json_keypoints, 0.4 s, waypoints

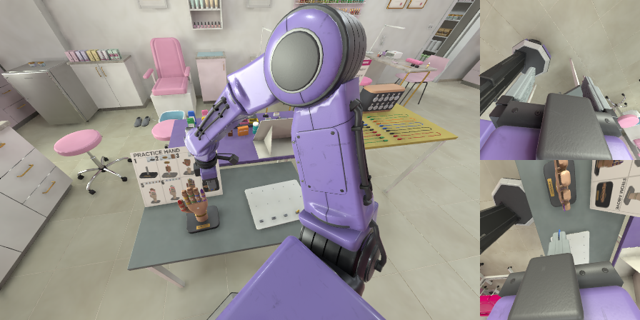R 451 -220 305, 0 -1 -100, 87 -49 0, 1. L 298 439 369, 0 0 -100, 99 12 0, 94. Head -42 45. Camera 110 -54 801, 53 -47 -71, -67 -74 0
{"right": {"points": [451.5, -219.0, 424.8, 442.1, -214.5, 304.7, 460.8, -224.9, 304.8]}, "left": {"points": [298.7, 439.6, 489.4, 355.0, 446.3, 369.2, 241.8, 432.7, 369.6]}, "head": [-0.733, 0.785]}

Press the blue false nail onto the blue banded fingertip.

{"right": {"points": [491.5, -177.6, 458.8, 482.8, -172.9, 338.7, 500.7, -182.6, 338.8]}, "left": {"points": [299.1, 439.2, 489.8, 355.3, 445.8, 369.6, 242.1, 432.2, 370.0]}, "head": [-0.720, 0.789]}
